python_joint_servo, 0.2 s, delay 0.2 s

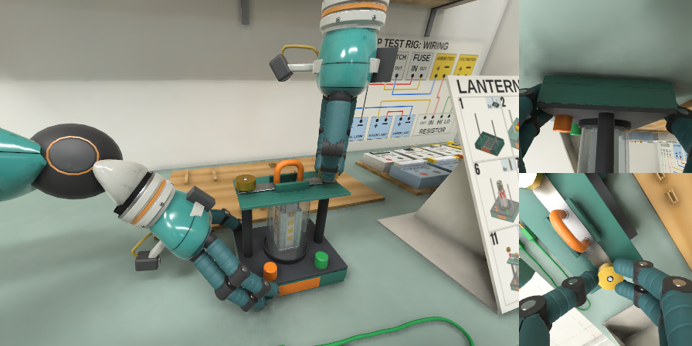R joints 115 64 -109 113 107 -64 99, 411 -180 976, 0 1 -100, 81 -58 0, 14, tips 0 -15 144, 12 15 147, -12 16 146. L joints 71 39 -80 94 -82 34 53, 417 -76 844, -3 -72 -70, 100 -4 0, 103, tips 0 62 146, 12 -59 147, -12 -59 146. Torso joints 487. Base. Head -16 24. Camera 197 -25 1078, 88 -25 -41, -27 -96 0
right.servo_j([2.004, 1.112, -1.907, 1.975, 1.870, -1.120, 1.724])
right.gripper.move(0.014)
right.move_thumb(0.000, -0.015, 0.144)
right.move_index(0.012, 0.015, 0.147)
right.move_middle(-0.012, 0.016, 0.146)
left.servo_j([1.236, 0.673, -1.395, 1.644, -1.435, 0.602, 0.933])
left.gripper.move(0.103)
left.move_thumb(0.000, 0.062, 0.146)
left.move_index(0.012, -0.059, 0.147)
left.move_middle(-0.012, -0.059, 0.146)
torso.move(0.487)
base.move(0.000, 0.000, 0.000)
head.move(-0.278, 0.419)

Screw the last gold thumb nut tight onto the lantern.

right.servo_j([2.027, 1.103, -1.950, 1.972, 1.877, -1.092, 2.262])
right.gripper.move(0.000)
right.move_thumb(0.000, -0.011, 0.143)
right.move_index(0.012, 0.009, 0.145)
right.move_middle(-0.012, 0.010, 0.145)
left.servo_j([1.236, 0.673, -1.396, 1.643, -1.437, 0.599, 0.936])
left.gripper.move(0.088)
left.move_thumb(0.000, 0.024, 0.145)
left.move_index(0.012, -0.027, 0.146)
left.move_middle(-0.012, -0.027, 0.146)
head.move(-0.277, 0.418)
